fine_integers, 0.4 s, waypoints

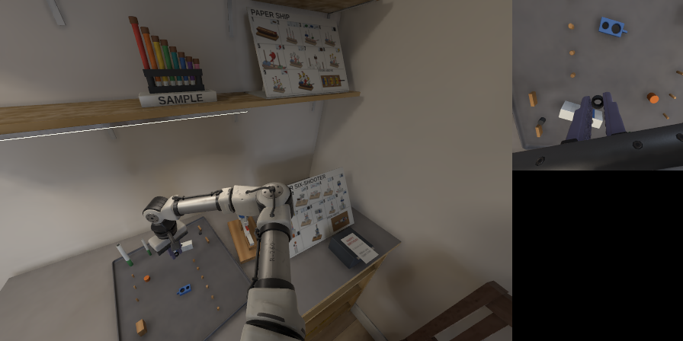R 648 301 95, 0 0 -100, -81 58 0, 17. Base. Head 0 31. Camera 260 0 697, 85 0 -52, 0 -100 0
64775,30135,9502,-14368,27888,30,1664,0,0,0,-16,5483

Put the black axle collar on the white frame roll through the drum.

72463,18848,15037,-10584,29567,29,1270,2,0,-1,8,5463
